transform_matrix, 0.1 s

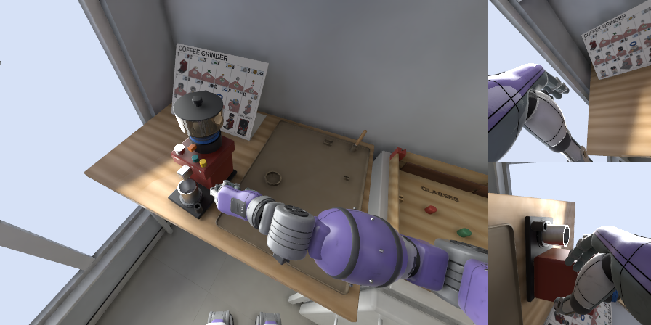R 340 29 131, 79 -2 -61, 4 100 2, 51, tips 15 17 125, 23 83 125, 6 82 125, -10 40 66. L 351 449 429, 12 0 -99, -99 0 -12, 96, tips 15 12 123, 21 -106 124, 4 -106 125, -13 -107 122. Base. Head 1 51. Camera 76 2 580, 63 1 -78, 2 -100 0
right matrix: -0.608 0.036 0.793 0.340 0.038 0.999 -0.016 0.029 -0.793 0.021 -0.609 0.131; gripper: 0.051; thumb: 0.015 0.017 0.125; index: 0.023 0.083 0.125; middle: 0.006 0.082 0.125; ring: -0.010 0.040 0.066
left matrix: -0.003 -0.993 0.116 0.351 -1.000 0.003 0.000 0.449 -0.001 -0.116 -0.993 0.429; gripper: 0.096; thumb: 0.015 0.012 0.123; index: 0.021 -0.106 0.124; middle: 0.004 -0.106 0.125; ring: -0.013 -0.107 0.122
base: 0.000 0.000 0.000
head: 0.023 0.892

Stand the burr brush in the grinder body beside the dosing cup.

right matrix: -0.660 0.187 0.728 0.346 0.147 0.982 -0.119 -0.026 -0.737 0.029 -0.675 0.138; gripper: 0.033; thumb: 0.015 0.026 0.125; index: 0.023 0.072 0.125; middle: 0.006 0.070 0.125; ring: -0.010 0.040 0.065
left matrix: -0.003 -0.993 0.116 0.352 -1.000 0.003 0.001 0.449 -0.002 -0.116 -0.993 0.429
